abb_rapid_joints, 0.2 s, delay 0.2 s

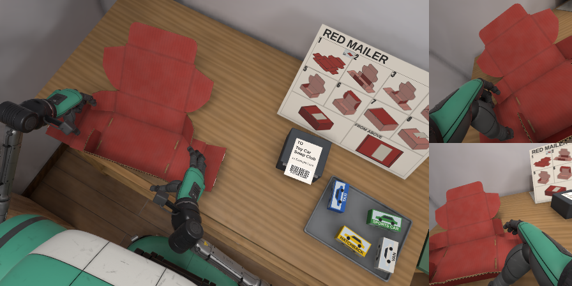R joints 32 24 -70 129 -12 -73 114, 375 117 95, 21 74 -64, 96 -28 -1, 96, tips 16 -24 117, 21 118 117, 4 118 118, -12 118 115, -28 113 96. L joints -8 33 35 129 47 -87 7, 399 401 104, 1 -10 -100, -99 -10 0, 53, tips 12 -1 125, 16 -94 126, 6 -44 74, -10 -40 66, -21 -39 60. Torso joints 226. Base. Camera 200 -77 960, 31 13 -94, 43 -90 2
T_ROB_R: MoveAbsJ [32.1,24.1,-69.8,129.5,-11.9,-73.2,114.3], vmax, fine, tool0;
T_ROB_R: g_MoveTo 96.0;
T_ROB_R: Set_thumb [15.5,-24.0,117.1];
T_ROB_R: Set_index [21.4,117.8,116.9];
T_ROB_R: Set_middle [3.5,118.3,118.3];
T_ROB_R: Set_ring [-12.2,118.1,114.9];
T_ROB_R: Set_little [-27.8,113.2,95.8];
T_ROB_L: MoveAbsJ [-7.8,32.9,34.5,129.1,47.1,-86.7,6.5], vmax, fine, tool0;
T_ROB_L: g_MoveTo 53.2;
T_ROB_L: Set_thumb [12.0,-0.6,124.8];
T_ROB_L: Set_index [15.7,-94.0,125.9];
T_ROB_L: Set_middle [6.4,-43.6,74.3];
T_ROB_L: Set_ring [-9.7,-40.3,66.2];
T_ROB_L: Set_little [-21.0,-38.8,59.7];
Set_torso [226.1];
Set_base [0.0,0.0,0.0];

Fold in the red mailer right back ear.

T_ROB_R: MoveAbsJ [42.9,24.5,-58.0,122.9,24.1,-76.0,101.8], vmax, fine, tool0;
T_ROB_R: Set_thumb [15.2,-36.7,105.8];
T_ROB_R: Set_index [21.4,129.8,106.9];
T_ROB_R: Set_middle [3.5,130.6,108.7];
T_ROB_R: Set_ring [-12.3,130.5,105.1];
T_ROB_R: Set_little [-30.8,124.6,83.7];
T_ROB_L: MoveAbsJ [-4.3,34.9,15.1,135.9,30.3,-87.4,20.8], vmax, fine, tool0;
T_ROB_L: g_MoveTo 55.7;
T_ROB_L: Set_thumb [15.2,1.4,124.8];
T_ROB_L: Set_index [15.2,-94.9,125.6];
T_ROB_L: Set_little [-21.5,-39.2,59.4];
Set_base [0.2,0.0,0.0];
